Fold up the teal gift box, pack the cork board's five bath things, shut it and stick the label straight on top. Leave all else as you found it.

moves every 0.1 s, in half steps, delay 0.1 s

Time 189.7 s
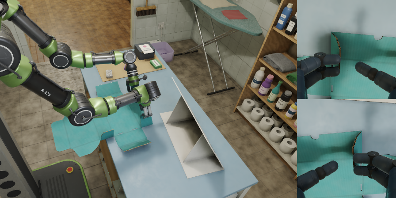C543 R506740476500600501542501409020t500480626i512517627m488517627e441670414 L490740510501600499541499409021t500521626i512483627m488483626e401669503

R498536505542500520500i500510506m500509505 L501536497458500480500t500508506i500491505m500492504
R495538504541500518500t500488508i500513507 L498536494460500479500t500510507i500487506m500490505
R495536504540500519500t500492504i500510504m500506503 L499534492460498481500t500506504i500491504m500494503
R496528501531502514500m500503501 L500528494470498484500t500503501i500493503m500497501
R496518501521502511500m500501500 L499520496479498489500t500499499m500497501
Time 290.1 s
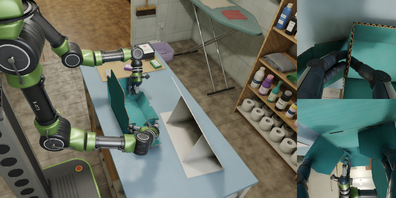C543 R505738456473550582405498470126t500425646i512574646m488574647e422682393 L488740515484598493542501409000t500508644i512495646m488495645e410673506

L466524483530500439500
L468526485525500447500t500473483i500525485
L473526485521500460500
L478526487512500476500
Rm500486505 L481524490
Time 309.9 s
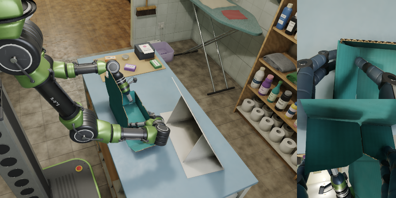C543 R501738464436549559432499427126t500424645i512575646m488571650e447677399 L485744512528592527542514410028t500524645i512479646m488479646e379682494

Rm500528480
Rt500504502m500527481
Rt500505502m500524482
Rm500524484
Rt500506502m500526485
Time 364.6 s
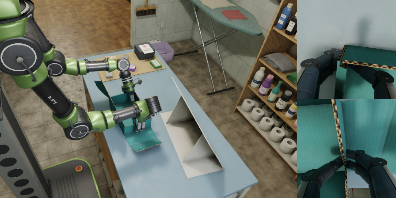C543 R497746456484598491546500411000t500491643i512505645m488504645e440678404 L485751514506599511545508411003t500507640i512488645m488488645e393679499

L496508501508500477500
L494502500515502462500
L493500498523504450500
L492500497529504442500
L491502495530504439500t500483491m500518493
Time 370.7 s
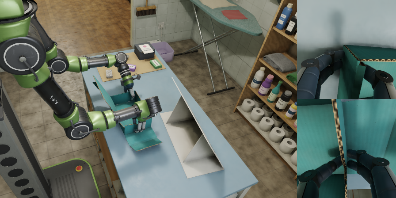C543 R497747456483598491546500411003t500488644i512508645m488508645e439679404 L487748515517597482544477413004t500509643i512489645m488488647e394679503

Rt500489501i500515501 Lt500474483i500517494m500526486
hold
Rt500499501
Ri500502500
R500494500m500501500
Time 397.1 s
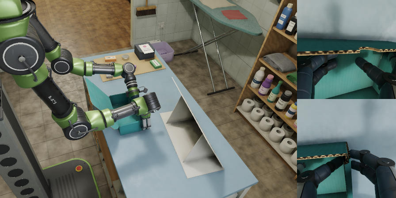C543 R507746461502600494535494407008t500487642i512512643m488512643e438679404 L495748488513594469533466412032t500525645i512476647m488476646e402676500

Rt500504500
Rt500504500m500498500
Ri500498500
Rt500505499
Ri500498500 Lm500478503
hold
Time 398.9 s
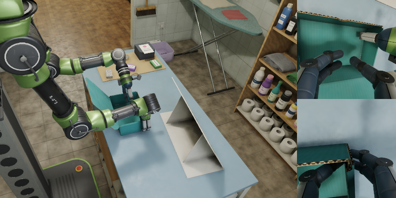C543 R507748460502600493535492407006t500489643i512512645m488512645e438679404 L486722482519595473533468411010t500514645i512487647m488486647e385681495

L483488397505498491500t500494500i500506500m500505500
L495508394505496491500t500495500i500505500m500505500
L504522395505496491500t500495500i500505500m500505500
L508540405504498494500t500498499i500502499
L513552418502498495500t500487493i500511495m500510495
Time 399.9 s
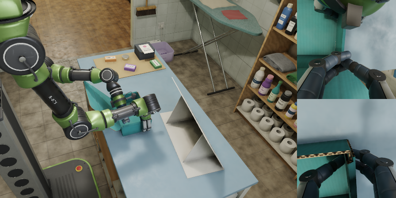C543 R507748460502600493535492407006t500490643i512513646m488513646e438679405 L484726451527594480533471410000t500498641i512500644m488499644e378682491

Rt500503499
hold
L499510503
Ri500494498m500494497 L500524500497500499500
L498532501
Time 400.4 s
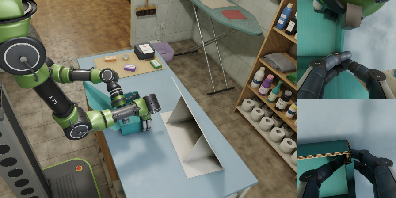C543 R507748460502600493535492407005t500490643i512512645m488512646e438679405 L484727451527594480533471410000t500498641i512501644m488499644e378682491

L498532501
L496528501
L498528501
L497526499
L496528500t500481487i500517490m500513493
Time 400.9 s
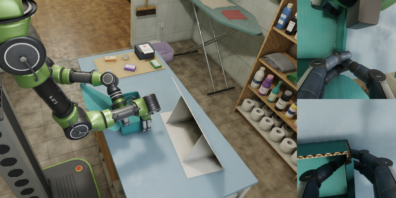C543 R507748460502600493535493407005t500490643i512512645m488512645e438679405 L484733451528594479533470411000t500498641i512501644m488503641e378682491

L496530500t500485490i500515492m500508496
L496532500t500488494i500512494m500505498
L496534500t500492497i500509496m500502500
Lt500495499i500506498m500500502
Lt500499501i500503499m500497503
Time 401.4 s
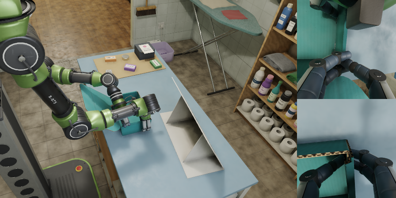C543 R507748460502600493535493407005t500489643i512512645m488512645e439679405 L485733451528593478533469411000t500497640i512501644m488504641e378682491

Lt500503503i500500501m500494504
Li500499501
hold
hold
hold
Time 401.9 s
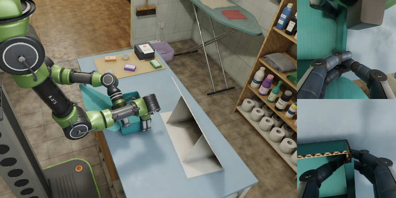C543 R507749460502600493535493407004t500490643i512511645m488511645e438679405 L485733451528593478533469411000t500501642i512502644m488505641e378682491

Rt500508496i500492497m500492497 L494532502
Rt500517491i500485494m500485494 L494536502
Rt500525485i500478490m500478490
Rt500525485m500478489 L494536502
Lm500492504
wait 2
R498496501t500513493i500489495m500489495
R498494501t500501500i500499500m500499500 L494532502
R498492501t500499500i500501500m500501500 L494514502
R498488501t500497500i500503500m500503500 L494494500
Rt500497500i500503500m500503500 L494472502503500503500
Rt500491500i500509500m500509500 L491452506504500505500i500499500
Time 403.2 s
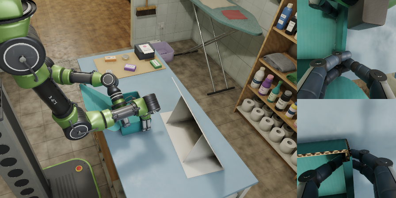C543 R507748460502600493535493407009t500487644i512513645m488513645e438679404 L484733451527594479533470411000t500500642i512500645m488502643e378682491

R498496501t500484501i500514501m500513501 L491438514503502507500m500496502
Rm500512501 L487440522502502510500t500501501i500502499m500498501
Rt500488502i500509501m500508501 L489458521t500500501i500503499
Rt500492501i500504500
Rt500495501m500502500 Lm500499501
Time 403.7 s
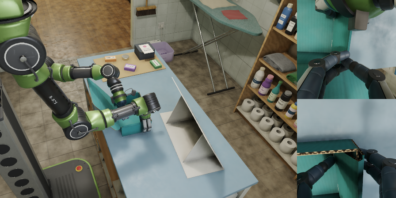C543 R507747461502600493535493407040t500469645i512527647m488526646e438679404 L483723454523595480534473410000t500499642i512498646m488500644e379682491

Lt500502501i500502499m500498501
Rt500500501m500501500 Lt500503501i500501499
Rt500502500 Lt500504501m500497501
Rt500503500 Lt500502501i500502499m500498501
R497500499t500503500 Lt500499500i500504498m500501500
R497500497t500504500 L499502498t500497498i500506497m500502499
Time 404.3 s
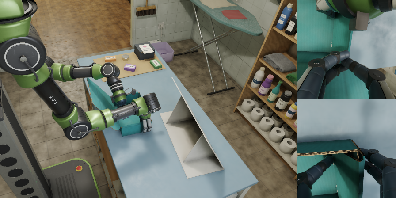C543 R507747461502600493535493407044t500467646i512528646m488527646e438679404 L483722455522596480534474410000t500499642i512498646m488500644e379682491

Lt500498499i500505498m500501500
Rt500503499 Lt500499500i500504499
Lt500497498i500506497m500502499
R497498499t500502499 Lt500498500i500504498m500501500
Lt500501501i500502499m500499501
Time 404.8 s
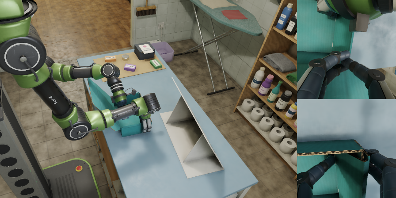C543 R507747460502600493535493407040t500471645i512528646m488527647e438679404 L483723454522596480534474410000t500499642i512499646m488501644e379682491

Lt500498499i500504498m500501500
Rt500501500 Lt500502501i500501500m500498501
Lt500503502i500501500m500497501
Lt500501501i500502499m500498500
Lt500503501i500501499m500497501
Lt500505502i500499500m500496502
Lt500502501i500502499m500498501
Rt500500501i500499501 Lt500497498i500506497m500502499
Lt500498499i500505498
Ri500499500
Lt500495498i500507497m500504499
Lt500496498i500506497m500503499
Lt500498499i500505498m500501500
Lt500503501i500501499m500497501
Lt500502501m500498501
Rt500501499 Lt500499499i500503498m500500499
Lt500494497i500507496m500504498
Lt500493496i500509496m500505497
Lt500489494i500512494m500508496
Lt500491495i500511495
Ri500499499 Lt500492495i500509495m500506497
Rt500499500 Lt500494497i500507496m500504498
Rt500499500
Lt500492495i500509495m500506497
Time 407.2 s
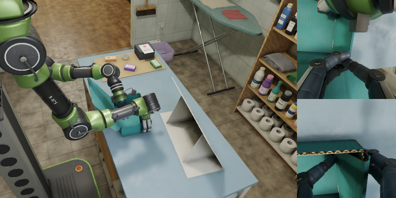C543 R507747460502600493535493407040t500471645i512528646m488527647e438679404 L483723454522596480534474410000t500498642i512499645m488502644e379682491

hold
Rt500501500 Lt500491495
Ri500499500 Lt500489494i500511494m500508496
L498498501t500488493i500512494m500509495
Lt500490494i500511494m500508496
Lt500491495i500510495m500506497
Lm500507497
hold
Lt500492495i500509495m500506497
Ri500498500 Lt500493496i500508496m500505497
Ri500498501
Lt500491495i500510495m500506497
Lt500490494m500507496
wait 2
Lt500489494i500511494m500508496
Ri500498499
R497500499i500497499m500498500
R500502494500506500500i500498499m500495500 L501502497502504499500t500491495i500510495m500506497
R505504485500510500500t500499500m500494500 L506506493503510497500
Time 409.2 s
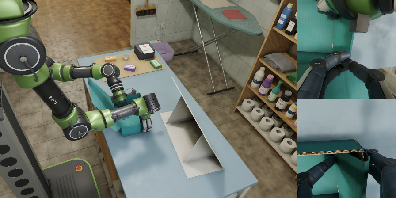C543 R507747460502600493535493407040t500471645i512528647m488527647e438679404 L483723454522596480534474410000t500498642i512499645m488502644e379682491

R508504482500512500500t500501500m500494500 L508510488505514496500i500509495
R510504481t500515496i500489497m500491497 L509514486507516495500
R507502484t500527490i500480494m500484494 L508514486509514494500
R504502488t500531486i500476491m500478490 L508516488509514494500i500510495
Rt500520490m500480491 L508514488507516495500m500507497
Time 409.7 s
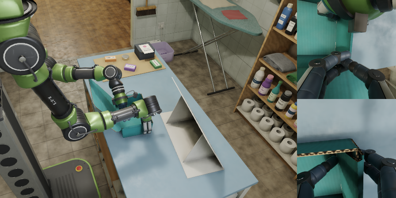C543 R508748457502600493530493405021t500481643i512519645m488519645e437679403 L484725452523596482525476406000t500498642i512499645m488502644e382681491

Rt500513495i500482493m500480492 L508514488507516495500
L505510491505512496500m500506497
R496498501t500513496 Lt500492496i500509496
Rt500514494i500481492m500480491
Rt500515494i500480492m500479491 Lt500493496i500508496m500505497
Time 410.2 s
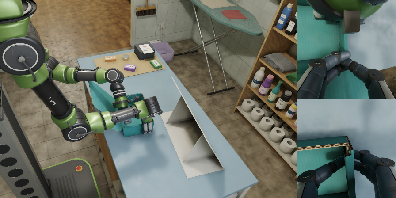C543 R509748456502600493530493405003t500491640i512512643m488511644e437679403 L486728450525596484516480403000t500498642i512499645m488501644e384681490

Ri500480491 Lt500496498i500506497m500502499
Rm500479490 Li500505497
Lt500495498i500506497m500503499
L502504499t500495497i500507496m500504498
L505514496500502500500i500507497
Ri500479490m500479489 L507520495t500497498i500505497m500502499
L507518495t500493496i500508496m500505497
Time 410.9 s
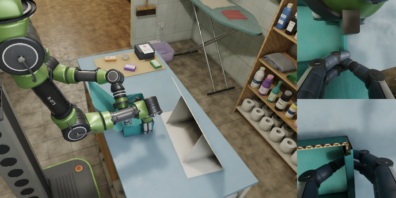C543 R509748456502600493530493405003t500491641i512511644m488511644e437679403 L487729450525596484515480403000t500498642i512499645m488501644e385681490

L506516498t500492495i500509495m500506497
R494504502 L503518501t500491495i500510495m500507497
R494506502 L501520502t500490494i500511494m500508496
R494508502 L499522503t500489493i500512494m500508496
R494510502 L498528501t500479485i500521488m500515491
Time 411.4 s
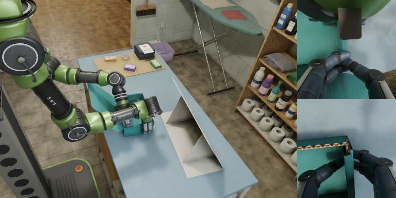C543 R509748456502600493529493405003t500491641i512511644m488511644e437679403 L488732449525596483514480403000t500498642i512499645m488503643e386681490

R496512501 L496534501t500482489i500518491m500512494
R496514501t500515493i500479488m500479489 L496536501503500501500t500486493i500514493m500509496
L495536504t500491496i500510495m500506497
Lt500494499i500508497m500503500
Lt500496499i500506497m500502500
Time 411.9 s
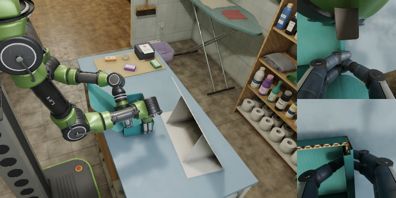C543 R509748456502600493529493405003t500491641i512511644m488510644e438679403 L488732449526595484514480403000t500497640i512500645m488503642e387680490

Lt500495498i500507496m500503499
Lt500496498i500507496m500502499
Lt500493497i500509495m500505498
Lt500492497i500510495
Rt500513495i500482491m500484493 Lt500491497
Rt500507499i500486494m500488496 Lt500490496i500511495m500506498
Rt500503500i500488495m500491497
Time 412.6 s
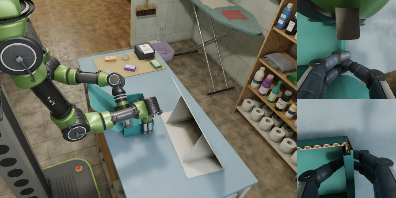C543 R509748456502600493529493405003t500490641i512511643m488510644e438679403 L488732449526595484514480403000t500497640i512500644m488503642e387681490

Rt500501501i500490496m500493498 Lt500489495i500512494m500507497
Rt500500501i500492497 Lm500508497
R495510504 Lt500488494i500513493m500509496
Rt500501500i500493498m500494498 Lt500487494
Rt500500499i500494498m500495498 Lt500487493i500514493m500510496
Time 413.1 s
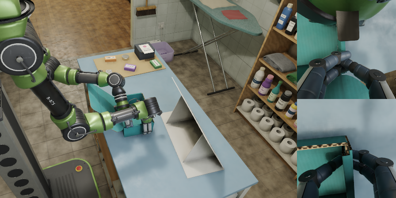C543 R508749455502600493529493405006t500488644i512511643m488510644e438679403 L488732449526595484514480403000t500497640i512500644m488503642e387681490

Lt500486492i500514492m500510495
Ri500494498 Lt500485492i500515492m500511495
Rt500500501i500495498m500496498 Lt500485491m500511494
Rt500507497i500489495m500490496 L495526504t500484491i500516491m500512494
Rt500517492i500482491m500483492 L496510506t500484490
Rt500520489i500479489m500480490 L494496507t500483490i500517491m500513494
Rt500520490i500478489m500479490 L493484509t500482489i500517490m500513493
L493480509t500481488i500517490m500514492
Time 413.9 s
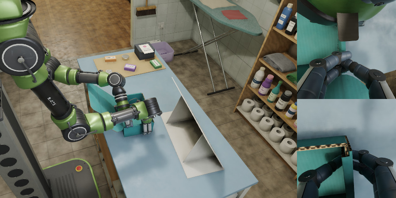C543 R508749456501600493529493405003t500489642i512510643m488509643e438679403 L488732449524596484514481403000t500497641i512501644m488503643e387681490

Ri500479490m500480491 L494484511t500485491i500513492m500510494
L494494507t500487492i500512493m500509495
Rt500521489 L495504504t500487493i500511494
L498510501
L498518501t500488493m500508496
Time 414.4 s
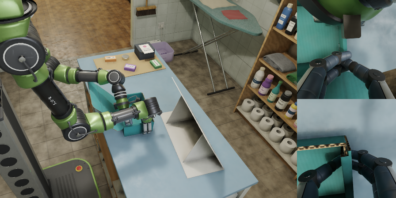C543 R508749456502600493530493405003t500488643i512509643m488508644e437679403 L487730451525596484514480403000t500498641i512501644m488503643e385681490

L498522501t500492496i500507496m500505498
L498526501t500494496i500507496m500504498
L500528500t500493496
L500536500t500489494i500511495m500507497
L499536498t500479485i500520488m500515492
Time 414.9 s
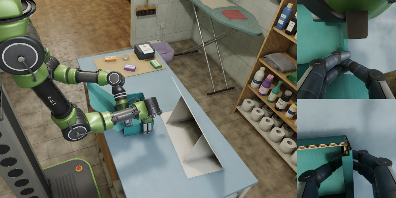C543 R508749456502600493529493405003t500489643i512509643m488509644e438679403 L487732451525596484514480403000t500497641i512500645m488503641e386681490

L499536498
Lt500480486m500513494
Li500514492m500508498
Lt500490493i500507497m500501501
Lt500489494
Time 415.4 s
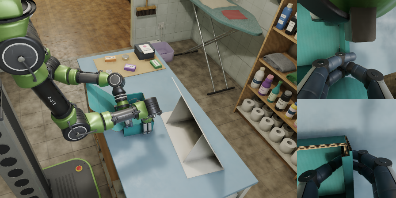C543 R508749456502600493529493405003t500489643i512509643m488509644e438679403 L488735451525595484514480403000t500492637i512508640m488512636e386681490

L495520498t500490494i500506497
Lm500501502
Lt500494497i500503499m500498503
L495524498
L495526498
L495530498
Rt500516492i500484492m500486493 L495532498i500504499
R497498499t500506498i500494498m500495498 Lt500493496m500499503
R497494499t500499500i500501500m500501500 Lt500492495i500505498
Rt500498500i500502500m500502500 L495532498
Rt500497500i500503500m500503500 Lm500500502
Rt500496500i500503500m500504500 Lt500490494i500506497m500501502
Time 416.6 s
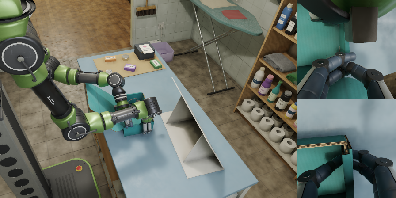C543 R508749456502600493530493405008t500486643i512511644m488511644e437679403 L488735451525595483514479403000t500492638i512508640m488512636e386681490

Rt500492501i500509501m500510501 Li500507497
Ri500509502m500509502
Rt500494502i500508502m500508502
Lt500491495i500505498m500500503
Rt500498501 Lm500499503
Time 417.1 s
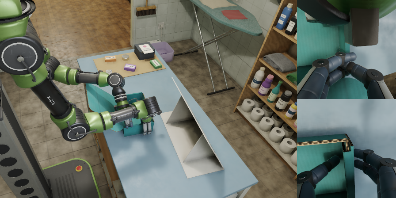C543 R508748456502600493530493405025t500478644i512520646m488520646e437679403 L488735451526595483514479403000t500492638i512509639m488512636e386681490

Lt500492496
Ri500501500m500501500 Lt500493496i500504499m500498503
R504502500
hold
Lt500492495i500505498m500499503
Lt500491495
Lt500490494m500500502
Li500506497
hold
R503482497503500501500
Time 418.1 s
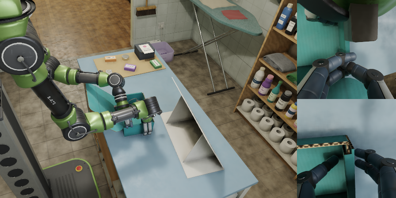C543 R508749456502600493530493405029t500477646i512522646m488523646e438679403 L488735451526595483514479403000t500492638i512509639m488513636e386681490

R509450496507502502500
R514420497513502501500 Lm500501502
R514402497520502503500 Lt500489493
R510406498532502505500t500505500i500496500m500495500
R503420503545502510500 Lt500490494m500500502
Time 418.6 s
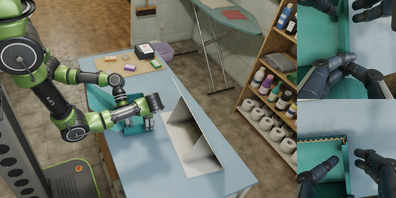C543 R510734456501600504529503404028t500477645i512522646m488522646e437680401 L488735451526595483514479403000t500492638i512509639m488513636e386681490

R495442510562500516500t500505500
R489464521578500523500t500505500i500496500m500495500
R486486529591500529500t500505500i500496500m500495500
R481508533596500531500t500505500m500495500
R485522527582502528500t500505500i500496500m500495500
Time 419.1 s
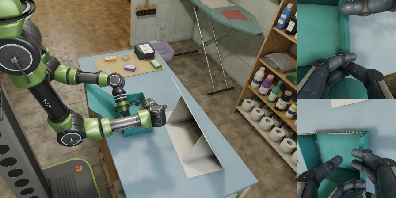C543 R508726461489587548525550417014t500484646i512517646m488515647e436680398 L488735451526595483514479403000t500492638i512509639m488513636e386681490

R491530516552502516500t500505500i500496500m500495500
R497530508524502508500t500505500m500495500
R497528503t500505500i500496500m500495500
R498526501t500505500i500496500m500495500 Lt500489494
R500528500t500504500i500497501m500495500
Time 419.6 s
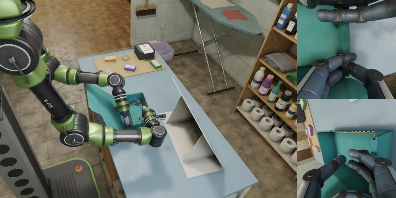C543 R506730465482567572519575436001t500492646i512510646m488509647e440679397 L488735451526595483514479403000t500492638i512509639m488513636e386681490

R500532500i500498501 Lt500490494
R500536500i500499502 Lt500492496i500503499m500498504
R500540500t500506498i500502501m500499500 Lt500493496m500497504
R498544501t500513494i500499499m500496498
R497544503i500500499m500498498 Li500503500
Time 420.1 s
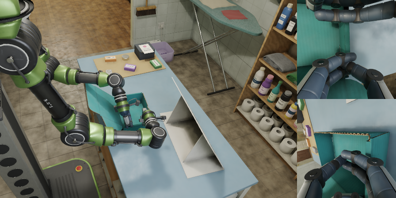C543 R507733464483568572520574435000t500491647i512498644m488497644e441679397 L488735451526595484514479403000t500492638i512509639m488513636e386681490

Rm500500499 Li500504499m500498504
Rt500512494i500505501m500503500
Ri500506502 Li500503499
Rt500514493i500504501m500502500 Lm500497504
Rt500521489i500499498m500497497 Lt500494497
Rt500523488i500498498m500496497 Lt500493496m500498504
Rt500523488i500498498m500496497
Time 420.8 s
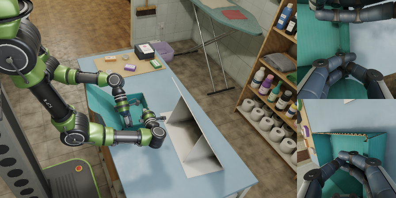C543 R507734464484569571520572434000t500492646i512493641m488493642e441679397 L488735451526595484514479403000t500492638i512508639m488512636e387681490

Rt500524488i500498498m500496497
Rt500521489i500500499m500498497 L495522498
Rt500519491i500502500m500500499 L493502498
Rt500518492 L493482498t500494497m500497504
Rt500519491m500500499 L496464500t500498500i500500501m500494505
R496528506t500516493i500504501m500502500 L501446508t500504502i500496502m500491505
R496516506t500514494i500506502m500504501 L504436520t500510505i500492504m500488506
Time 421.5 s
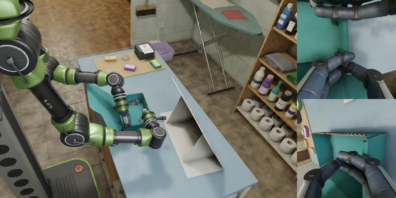C543 R507734464484569571520573434000t500492646i512493642m488492642e441679397 L486732451525596484514480403000t500493639i512506642m488509640e386681490

R496504506 L505446524t500512506i500491505m500487507
R496494506t500516493i500503501m500501500 Lt500506503i500495502m500491504
R497492503t500517492i500500499m500498498 Lt500508504i500494503m500490505
R497492503t500517491m500496497 L498496501t500511505i500492503m500488505
Rt500514492m500495497 L496498500t500509504i500493503m500489505
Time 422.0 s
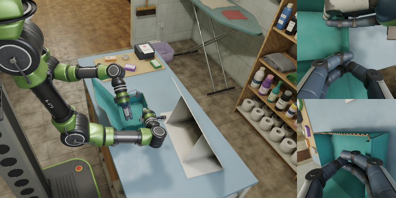C543 R507733465483568571519573435000t500495645i512498643m488498644e440679397 L487723454525596484515480403000t500494640i512505643m488508641e386681490

Rt500518489i500493496m500491495
Rt500522486i500489494m500488493 Lt500508504i500494503m500490505
Rt500524485i500488494m500486492 Lt500507504m500491505
Rt500526483i500486493m500484491
Rt500524484i500487493m500485492 Lt500510505i500493504m500489506
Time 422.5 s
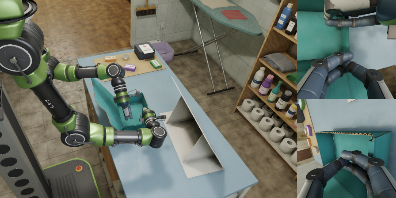C543 R506732465482567572519574436000t500497644i512498642m488498643e440679397 L487723454525596484515480403000t500494640i512504643m488507641e385681490

Rt500521486i500489494m500487493 L500502500t500511505i500492504m500488506
R496502501t500519488i500491495m500489494 L498502501
Li500492503m500489505
Rt500520487i500490495m500488494
R496500500m500488493
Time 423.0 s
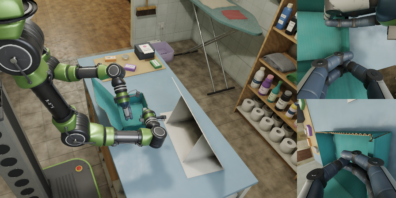C543 R506732465482567572519574436000t500498644i512499643m488498644e440679397 L487723454525596484514480403000t500494641i512504643m488507641e385681490

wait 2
Rt500521486i500489494m500487493 L498500501
R500494496
R508472477 L502500499501498504500t500514505i500488503m500486505
R518446452 L510500498504496509500t500513505i500490503m500487505
R531426415 L526502496509492518500t500521505i500481504m500479506
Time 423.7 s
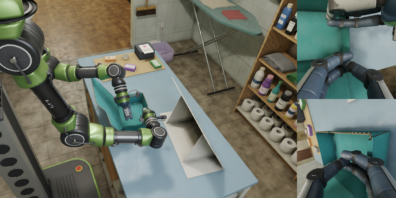C543 R507730463482567572519574436000t500498644i512498643m488498643e440679397 L487723454524596485515481403000t500494640i512504643m488507641e386681490

R536414389499502498500 L542504497514490525500t500515505i500488504m500485506
R528394386490510491500 L555512493515488528500t500523506i500480505m500478506
R516376399483520483500 L559522492516486530500t500528506i500475505m500469507
R503360415473528476500 L552540495514488525500t500534507i500467506
R498354419472530472500 L537556501512490519500
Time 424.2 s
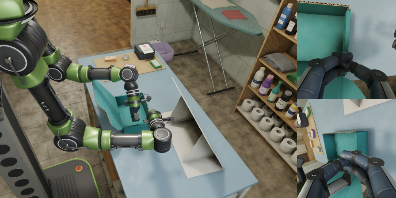C543 R513710442491572569519569430000t500498644i512498643m488498643e436680392 L497726453506600496525494403000t500500639i512500641m488500640e401677487

R497360411472532472500 L519568503t500523504i500478503m500478503
R502374396472532472500 L508568503t500496501i500504501m500503501
R506392377472532472500 L501550502500500500500t500495500i500505500m500504500
R511406363472532472500 L496526500500504500500i500505500m500505500
R511420354472532472500 L470508505500516500500t500494500i500506500m500505500
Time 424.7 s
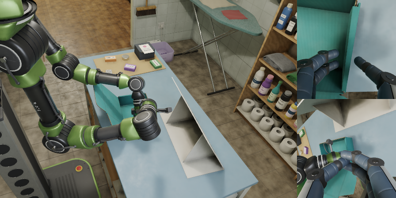C543 R514683421521583551512550414000t500498644i512498643m488498643e427682391 L501738453500600500528500404026t500523646i512478647m488480647e411673485

R511430347470532473500 L437500510500534500500m500505500
R510436346472532472500 L407498519501550497500t500495500i500505500
R510438346471534470500 L387496529502562495500t500499500i500506500m500505500
R510440346471536470500 L372498541505572491500i500506500m500505500
R512442345471536469500 L360500555510580487500i500506500m500505500
